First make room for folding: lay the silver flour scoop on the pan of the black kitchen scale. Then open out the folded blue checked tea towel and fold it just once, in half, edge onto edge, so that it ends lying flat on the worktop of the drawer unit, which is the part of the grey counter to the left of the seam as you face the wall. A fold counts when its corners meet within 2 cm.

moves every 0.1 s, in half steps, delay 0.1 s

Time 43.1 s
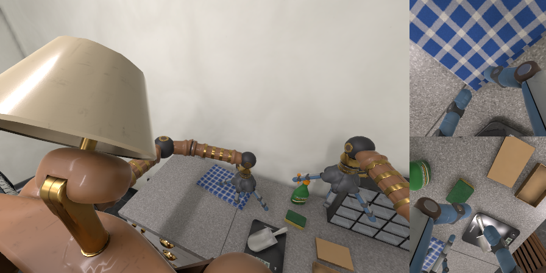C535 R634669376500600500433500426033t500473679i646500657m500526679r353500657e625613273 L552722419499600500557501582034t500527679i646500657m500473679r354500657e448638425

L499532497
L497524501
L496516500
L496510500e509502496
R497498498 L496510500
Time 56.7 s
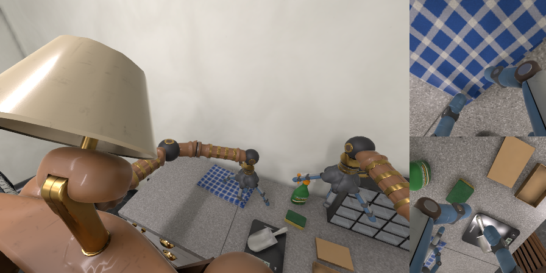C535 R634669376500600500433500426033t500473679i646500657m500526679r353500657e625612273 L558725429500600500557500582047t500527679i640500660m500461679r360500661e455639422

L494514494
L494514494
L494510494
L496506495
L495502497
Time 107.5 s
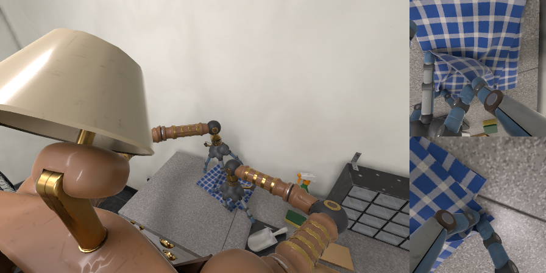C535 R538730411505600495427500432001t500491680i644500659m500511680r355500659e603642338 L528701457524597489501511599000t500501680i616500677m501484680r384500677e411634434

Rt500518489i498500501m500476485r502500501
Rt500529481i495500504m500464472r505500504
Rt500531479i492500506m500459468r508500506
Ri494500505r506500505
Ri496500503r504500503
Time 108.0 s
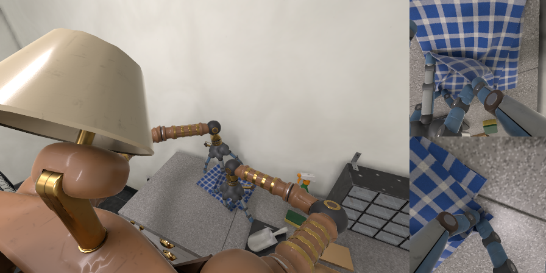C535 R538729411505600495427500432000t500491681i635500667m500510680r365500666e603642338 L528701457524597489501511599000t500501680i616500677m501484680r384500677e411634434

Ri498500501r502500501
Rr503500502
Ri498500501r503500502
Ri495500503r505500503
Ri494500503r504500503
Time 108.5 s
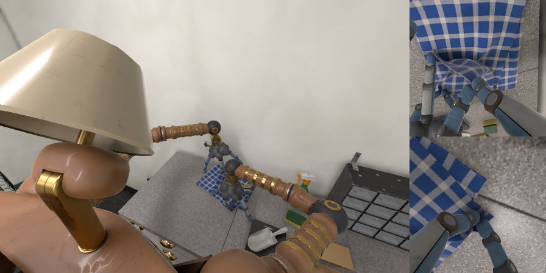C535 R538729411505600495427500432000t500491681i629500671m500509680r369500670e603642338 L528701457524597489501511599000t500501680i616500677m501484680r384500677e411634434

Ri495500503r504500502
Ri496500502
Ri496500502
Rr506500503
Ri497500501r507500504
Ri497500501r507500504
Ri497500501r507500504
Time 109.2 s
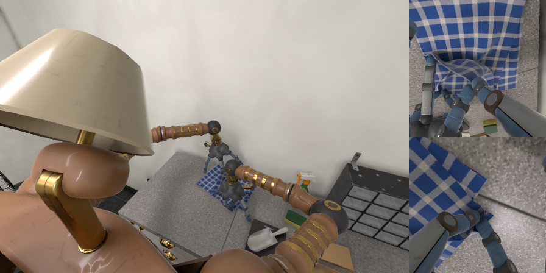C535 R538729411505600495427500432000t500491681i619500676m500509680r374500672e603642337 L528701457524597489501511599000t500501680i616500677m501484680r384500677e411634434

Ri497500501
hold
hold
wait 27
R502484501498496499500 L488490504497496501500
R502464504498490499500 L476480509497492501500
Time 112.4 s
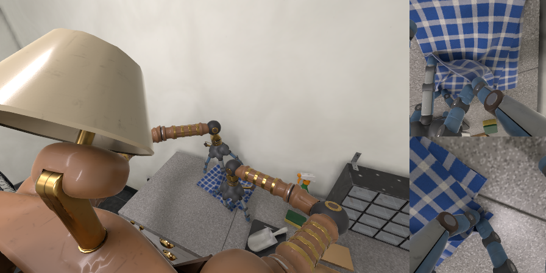C535 R538729411504600496427500432000t500491681i616500677m500509680r375500673e603643337 L528701457524597489501511599000t500501680i616500677m501484680r384500677e411634434

R502444508498484499500r503500501 L464470513497488501500
R500430512498482499500r502500501 L456464515496484502500
R499420516500476500500r502500501 L450456521496480502500e473478502
R502418520500470500500r503500501e494478510 L449448522496480502500e468470502
R502420520500468500500r502500500e493466512 L449446522499480502500
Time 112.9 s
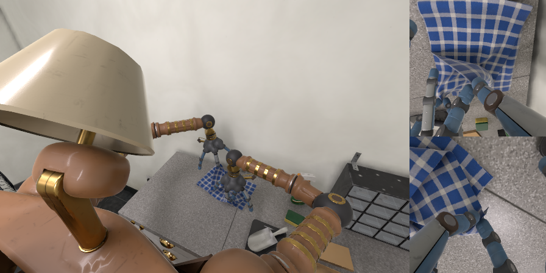C535 R539714414505600496439500421000t500491681i616500677m500509680r381500676e603633339 L518693462524597490488514598000t500501680i616500677m501484680r384500677e403631434

R501428522503468499500r502500500e491452515 L452448520501478503500
R498434522507466497500e490456513 L455450519503478502500
R496440521507466497500e492468509 L458450519506480501500
R497442520508468495500e493474507 L461450518506480501500
R497444520509468494500e494472506 L465450516509482501500
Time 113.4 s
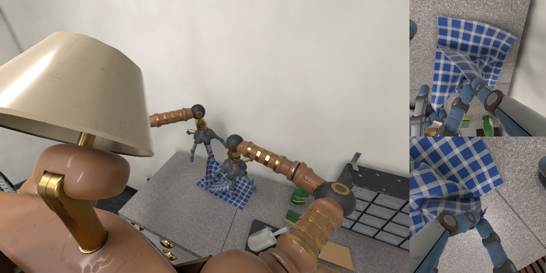C535 R539695421507600501467504406000t500491680i616500677m500509680r385500677e602622340 L505679469524597497468511594000t500501680i616500677m501484680r384500677e391622433

R497448520509468494500 L465454516509482501500
R496448521510468495500 L466452514509482501500
R496448521511470493500 L467452515510482499500
R496448518511470490500 L469450516511482497500
R496448518511468490500 L467450515511482497500e476470490
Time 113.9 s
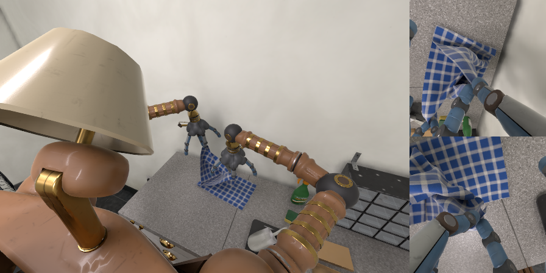C535 R538680428511599513497513401000t500491680i616500677m500509680r385500677e601613341 L496666474524597509452503588000t500501680i616500677m501484680r384500677e382613431

R495446520511468490500 L468448513511482497500e478468489
R496444521510470487500 L470446514512484496500e478472489
R496442521510472487500 L470444514512484496500e477472488
R496440521511472486500 L470444514513484494500e475474487
R496436521511472486500 L470442514513484494500e473476486
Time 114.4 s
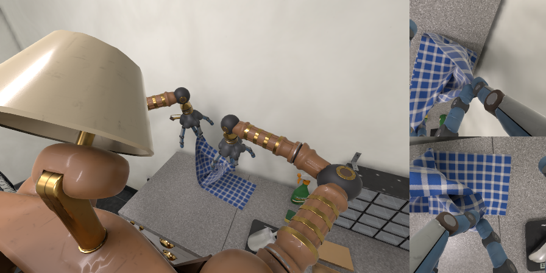C535 R537665435516595526528521406000t500491681i616500677m500509680r385500677e598604341 L487652480525594524438496578000t500501680i616500677m501484680r384500677e373604427

R496430521512472484500 L468436513511484493500e476474485
R498424522512472484500 L468432513512484491500e473474483
R498416522513472482500 L470426514515484491500e475474483
R500408523514474481500 L470420514515484491500e478472482
R500402523514476481500 L471414513516484489500e477472481
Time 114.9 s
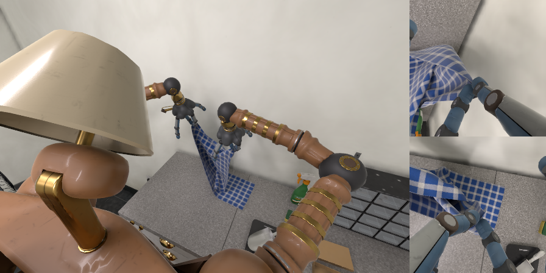C535 R537645442521589541555523420000t500491681i616500677m499509680r385500677e596593340 L478634485527588539426493567000t500501680i616500677m502484680r384500677e364596422

R498398522513478480500e483472504 L472412515517486487500e477474481
R498396522514480478500e484488511 L473410514517488487500e478476482
R500396523515480479500e483484508 L474410512517488487500e481476481
R501396522516482477500e485492512 L477408511517488487500e483476482
R500394519516484477500e482486510 L478408510517490487500e484480483
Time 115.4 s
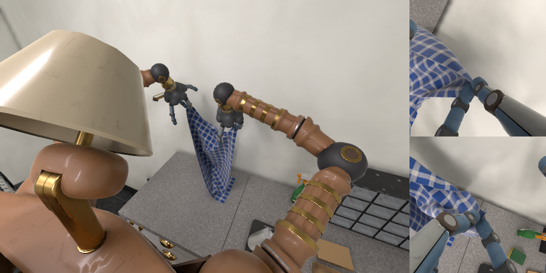C535 R536617450527578556575519437000t500491681i616500677m499509680r385500677e591584340 L470610491530577556417493555000t500501680i616500677m502484680r384500677e356587416

R500396519516486477500e481488512 L479408511518492485500e486482484
R501394517516488477500e480490514 L480408509518492485500e492504498
R500394519515488479500e479484511 L482408510518492485500e499518509
R502394520515490479500e478492517 L484412511518492485500
R501396517516490477500e477488514 L485410509518492485500
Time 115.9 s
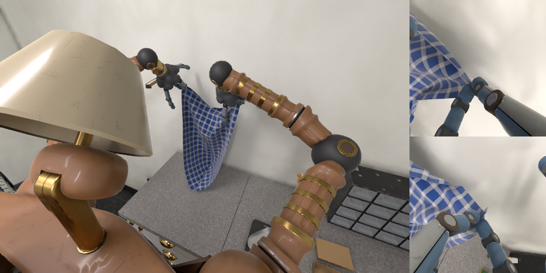C535 R536587457533563570586510451000t500491681i616500677m499510680r385500677e586579343 L464584495535563570412496547000t500501680i616500677m502484680r384500677e352585412

R501400514517492480500e478488512 L487410506518494485500
R501416510515494483500e481498516 L489426503516496489500
R500440507510496487500e484500514 L493448500511498493500
R502470504507498493500 L497472501507498497500
R503490499
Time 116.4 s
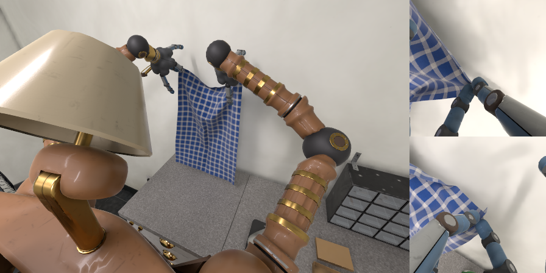C535 R536563462537549579591500458000t500491681i616500677m499510680r385500677e581576346 L461563498537548579410500543000t500501680i616500677m502484680r384500677e351582410

hold
L501498494501500498500
hold
hold
hold
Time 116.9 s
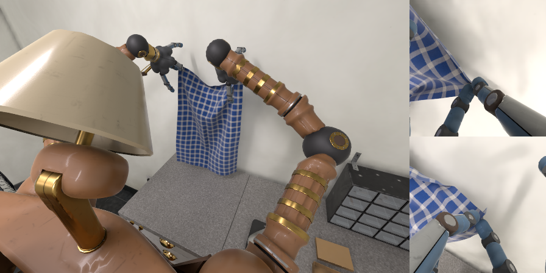C535 R537562463537547580591500458000t500491681i616500677m499510680r385500677e581576346 L461562498537547580409500542000t500501680i616500677m502484680r384500677e350582410

R503498495 L503498495
R504498493 L506498494
hold
hold
R501498494 L501496494
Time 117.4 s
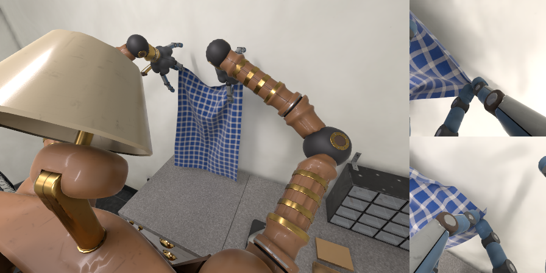C535 R537562462537547580591500458000t500491681i616500677m499510680r385500677e581576345 L461562498537547580409500542000t500501680i616500677m502484680r384500677e351582410

hold
hold
R498518485497500501500 L495516485497500501500
R492538471496500502500 L490536470495500504500
R482550456492500505500 L483550455492500505500
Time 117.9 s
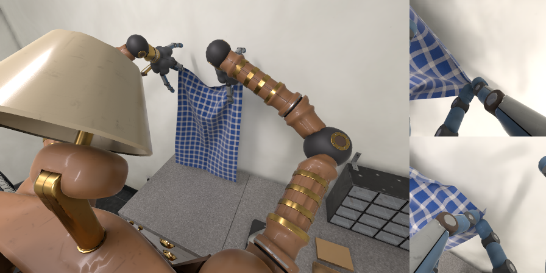C535 R536563461537548580591500458000t500491681i616500677m499510680r385500677e582576345 L461564497537548580409500542000t500501680i616500677m502484680r384500677e350582410

R476552440490500505500 L477552441491500504500
R468548426488500504500e512518500 L470546427488500504500e463512480
R464538417487500506500e506514501 L464538417487500506500e462504474
R462532413484500507500e503506502 L462532413486500508500e466502475
R465532413484500507500e501504503 L463532414484500507500e469502474
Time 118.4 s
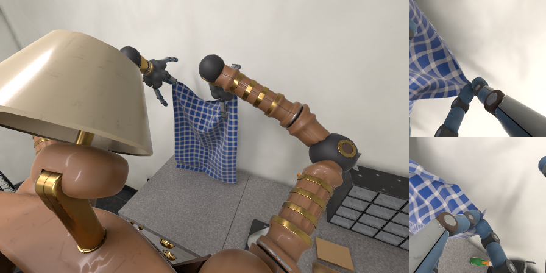C535 R529577445535555576591500458000t500491681i616500677m499510680r385500677e586580343 L453577481535555576409500542000t500501680i616500677m502484680r384500677e339586404

R463538414481500507500e501488491 L465538415481500507500e471502475
R463546414478502510500e501476484 L463546414478500510500e474504477
R462552416477502511500e499484490 L463552414477502511500e476504478
R464558417475500510500e502482485 L466558418476502513500e478506482
R467564424475500510500e504490490 L467564424474500512500e482508484
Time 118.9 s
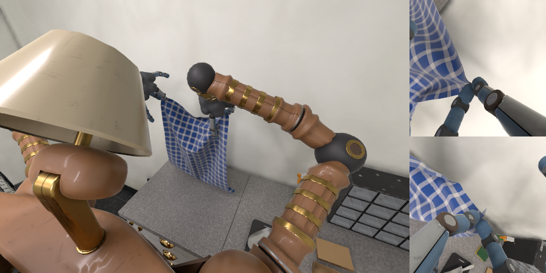C535 R518589422530569566591500458000t500491681i616500677m499510680r385500677e587577340 L442590457531569565409500542000t500501680i616500677m502484680r384500677e330588396

R469568425474500512500 L470568427474500512500e482512487
R470572430473500514500e504510500 L472574431474500512500e485516491
R471576436474500512500e505496491 L473576434474500512500e485518493
R473580434474500512500e506512501 L473578434474500512500e487520494
R473580434473500514500 L474580435474500512500e488524497
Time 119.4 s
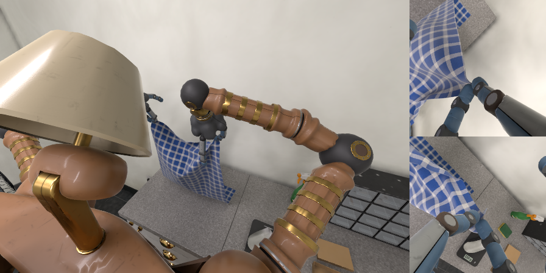C535 R509610402523584549591500458000t500491681i616500677m499510680r385500677e589576338 L433610438522584549409500542000t500501680i616500677m502484680r384500677e323592391

R474582439473500514500 L477584439474500512500e489524498
R476586443474500512500 L477584441474500512500e491524499
R476586443474500512500 L476584443472500511500e491528499
R476586443474500512500e507550519 L475584445474500512500e492530502
R475586445474500512500e511522502 L476586443474500512500e493532503
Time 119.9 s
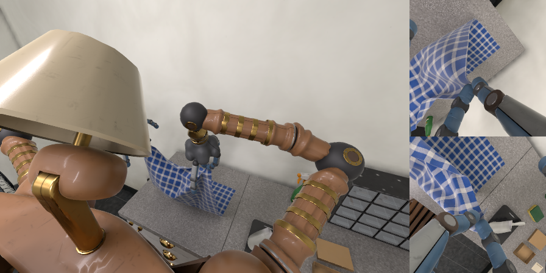C535 R501633386513595528591500458000t500491681i616500677m499510680r385500677e591587342 L426633421513595528409500542000t500501680i616500677m502484680r384500677e319599389

R476586443474500512500e512522500 L478586444474500512500e495534504
R478586444476500513500 L477586446476500513500e494534506
R479588447476498513500 L479586447477500511500e496542507
R479590450476500513500 L479588450475500510500e497542505
R480590452476500513500 L480590452475500510500
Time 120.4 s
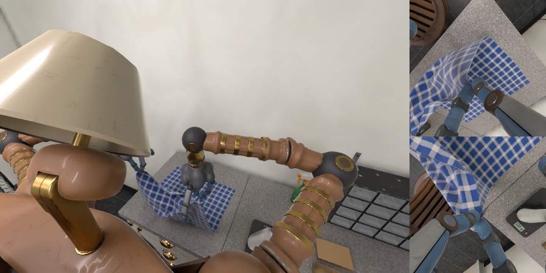C535 R494658370503600505591499458000t500491681i616500677m499510680r385500677e593598345 L419658406502600505409500542000t500501680i616500677m502484680r384500677e316609389

R480592452477500511500 L480590452477500511500
R480592452477500511500 L481590451477500511500
R482592454477500511500 L483592452477502511500e505538510
R484590457478500512500 L484590457479502511500e505504508
R489574465482500510500 L486572466483500508500e506496506
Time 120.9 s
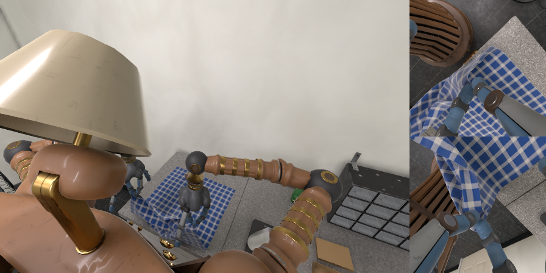C535 R488684357492598482591499458000t500491681i616500677m499510680r385500677e595620349 L412684393492598482409501542000t500501680i616500677m502484680r384500677e316622390

R492552474489500507500 L490548475489500507500
R495526485495500504500 L495524485493500503500
hold
hold
hold
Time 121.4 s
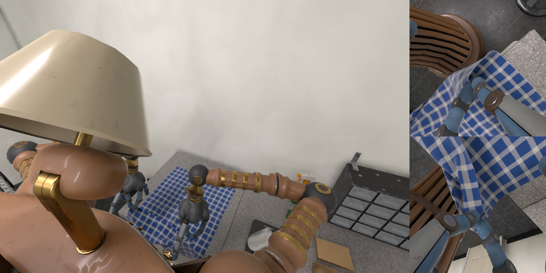C535 R485696352487595472591500458000t500491681i616500677m499510680r385500677e596632348 L410697387487595471409500542000t500501680i616500677m502484680r384500677e316623391

hold
hold
R501500498 L502498501
R502500501 L502500501
hold
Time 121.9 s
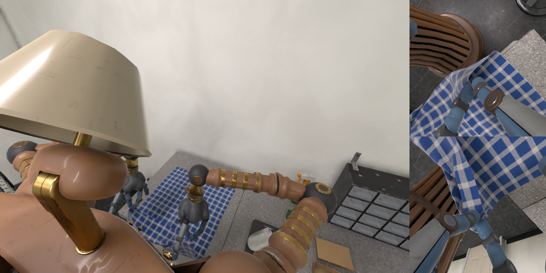C535 R486696352487595472591500458000t500491681i616500677m499510680r385500677e596632348 L410696388487595472409500542000t500501680i616500677m502484680r384500677e316623391

hold
hold
hold
hold
hold
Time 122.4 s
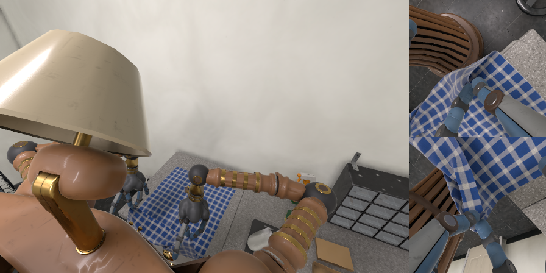C535 R486696352487595472591500458000t500491681i616500677m499510680r385500677e596632348 L410697388487595472409500542000t500501680i616500677m502484680r384500677e317623392

hold
hold
hold
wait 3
R507480504504500498500 L505478508506500499500
R512458515509500496500 L512456519509500496500
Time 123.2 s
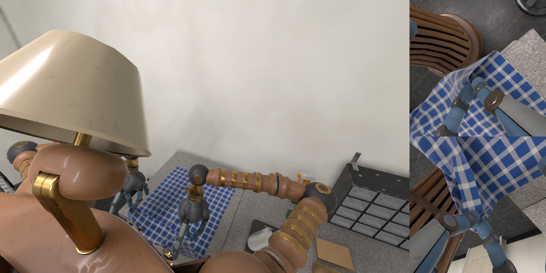C535 R486696352487595472591500458000t500491681i616500677m499510680r385500677e596632348 L410696388487595472409500542000t500501680i616500677m502484680r384500677e317623392

R519440526513500494500 L516440531512500496500
R525434536514500492500 L520434543516500493500e507460504
R529434544516500493500 L525434555517500492500e510460506
R532440550516500493500 L528438562516500493500
R537444558517500492500 L532444567516500493500
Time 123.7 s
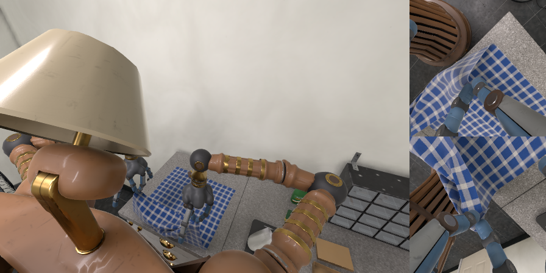C535 R492680363493599485591500458000t500491681i616500677m499510680r385500677e597618346 L415680401493599485409500543000t500501680i616500677m502484680r384500677e318614392

R538452563517500492500 L535452573517500492500
R543470568514500492500 L538468580514500492500e525488527
R545490572510500495500 L539490585513500494500e533496534
R547518573509500496500 L538520587509500496500e538516542
R545544572507500497500 L538544584507500497500e539528543
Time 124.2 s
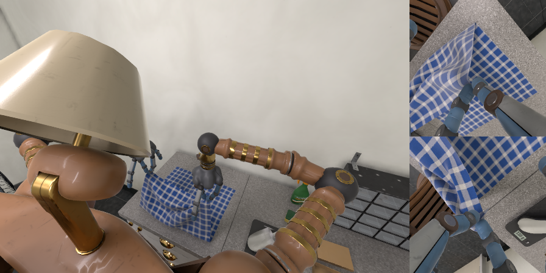C535 R504672383499600497591500458000t500491681i616500677m499510680r385500677e599609342 L425672423499600497410500543000t500501680i616500677m502484680r384500677e325609399

R543558571 L537556581
R541562567503500499500 L536560579
R539564566 L536564576
R537568565 L533568572e544542539
R536572564e496550510 L533572569e546538535
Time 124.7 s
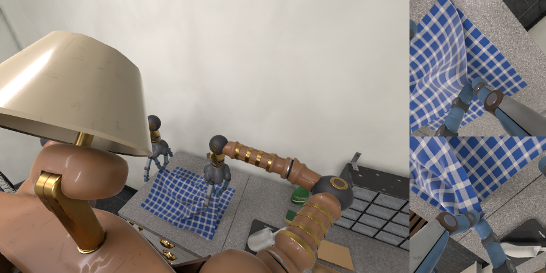C535 R515688403500600498591500458000t500491681i616500677m499510680r385500677e600619343 L435688446500600498410501543000t500501680i616500677m502484680r384500677e336619411

R534576563e493554512 L534576568e549538535
R532576562 L535576566
R532570562 L532568567504498500500
R530570563 L530570563
R531568561 L529568560
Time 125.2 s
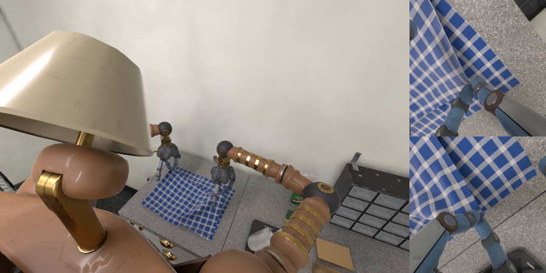C535 R525708422500600498591500458000t500491681i616500677m499510680r385500677e597630346 L444708466500600498409500542000t500501680i616500677m502484680r384500677e349630420

R526562553 L526562553e554534524
R521552546 L524552545e545524518
R517536534 L517536534
R511524521 L512524522
R505510508 L506510509
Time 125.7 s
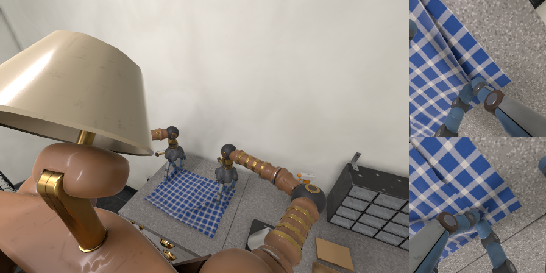C535 R531722435500600499591500458000t500491681i616500677m499510680r385500677e592638351 L450722479500600499409500542000t500501680i616500677m502484680r384500677e361638425

R500502500503500499500
hold
L499498497
hold
hold
hold
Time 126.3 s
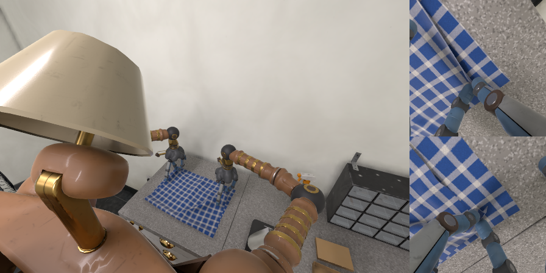C535 R531723436500600500591500458000t500491681i616500677m499510680r385500677e591638351 L451723480500600500409500542000t500501680i616500677m502484680r384500677e363639425

hold
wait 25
R512494500 L505494503
R526488504 L507492511
R537490509 L508494517
R539494512 L509496520
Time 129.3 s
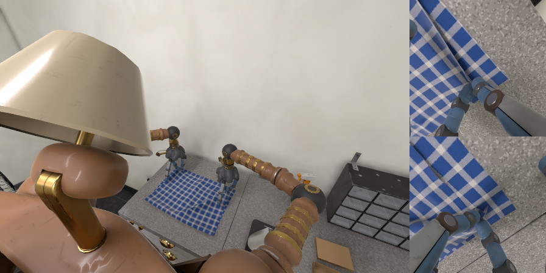C535 R534722437500600500591500458000t500491681i616500677m499510680r385500677e592638351 L452723482500600500409500542000t500501680i616500677m502484680r384500677e364639426

R534502516 L504502521
R523510516 L497508520
R506518513 L491514515
R494520510 L487516510
R489522507 L487516506
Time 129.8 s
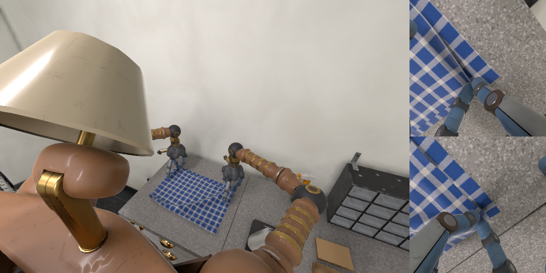C535 R541724441500600499591500458000t500491681i616500677m499510680r385500677e592639351 L452725487500600499409500542000t500501680i616500677m502484680r384500677e367640427

R490520505 L490514505
R491514504 L491510504e510504504
R494508501 L494506501
R498504499
L499500497
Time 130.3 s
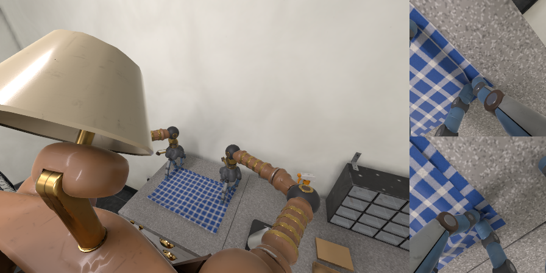C535 R538729444500600500591500458000t500491681i616500677m499510680r385500677e589641353 L449729490500600500409500542000t500501680i616500677m502484680r384500677e366641426

hold
hold
hold
L500498496499500502500
R499498497
R498500496 L501498498
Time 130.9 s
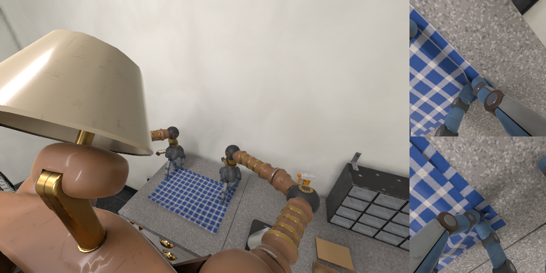C535 R538729444500600500591500458000t500491681i616500677m499510680r385500677e589641353 L448729489499600499409500542000t500501680i616500677m502484680r384500677e367642427

hold
hold
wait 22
R503494499 L500494500
R504490500 L499490502
R506492506499500502500 L498490508
